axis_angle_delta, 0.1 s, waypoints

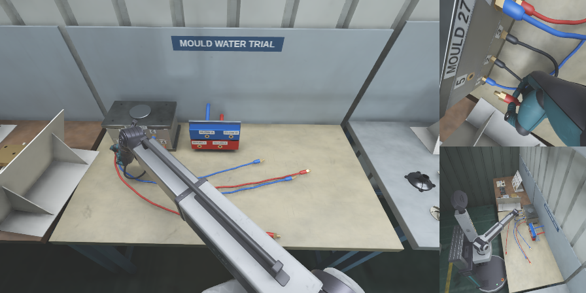R 617 639 112, 22 92 -31, 4 -33 -94, 0, tips 17 36 105, 19 61 103, 7 33 70, -8 28 65, -17 31 56. Base. Camera 32 175 822, 66 1 -75, 2 -100 0

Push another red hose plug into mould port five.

position: 2.2 0.2 -0.4; rotation: 0.54 0.22 -0.81 3.3; thumb: 0.4 2.4 -2.4; index: 0.4 -2.0 -1.4; middle: 0.0 0.0 0.0; ring: 0.0 0.0 -0.2; little: 0.0 0.0 0.1
base: 0.0 0.0 0.0
